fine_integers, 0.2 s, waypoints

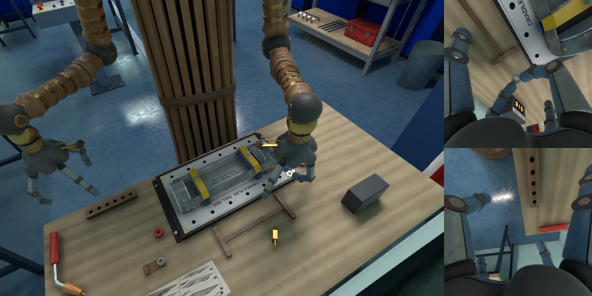R 300 -520 150, 0 0 -100, 76 -64 0, 149, tips 0 -84 179, 144 0 159, 0 85 179, -146 0 158. L 470 222 133, 1 1 -100, -88 -47 -1, 17, tips 0 18 162, 121 0 175, 0 -19 163, -122 0 174. Base. Camera 885 -69 813, -65 11 -75, 23 97 -6
29999,-52043,15046,-28476,-13242,-54,14947,0,-8445,17903,14408,-8,15935,-19,8463,17922,-14564,11,15761,47016,22227,13321,-26815,16116,0,1723,0,1769,16209,12108,-26,17469,-42,-1914,16274,-12152,-21,17425,0,0,0

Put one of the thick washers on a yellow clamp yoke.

29995,-52020,15060,-28486,-13247,-53,14902,0,-8398,17901,14664,-8,15717,-20,8501,17919,-14488,12,15836,39539,17716,13767,-28092,14068,64,310,0,1550,16025,12106,-25,17427,-39,-1513,15922,-12204,-20,17404,-1,3,-5
